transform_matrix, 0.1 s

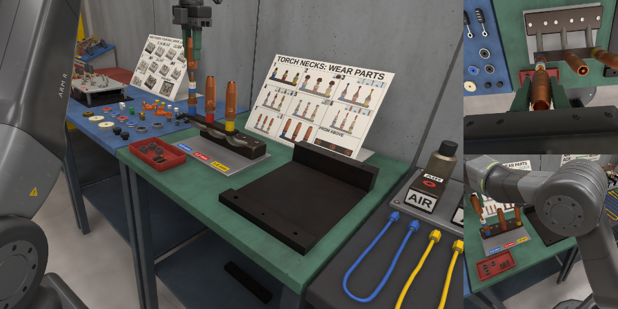R 653 238 281, 0 0 -100, -13 -99 0, 28. Base. Camera 56 -346 390, 73 52 -45, 60 -80 5
matrix: 0.992 -0.130 0.002 0.653 -0.130 -0.992 0.001 0.238 0.002 -0.001 -1.000 0.281; gripper: 0.028
base: 0.000 0.000 0.000

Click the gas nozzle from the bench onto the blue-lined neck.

matrix: 0.992 -0.130 0.002 0.655 -0.130 -0.992 0.001 0.238 0.002 -0.002 -1.000 0.269; gripper: 0.019
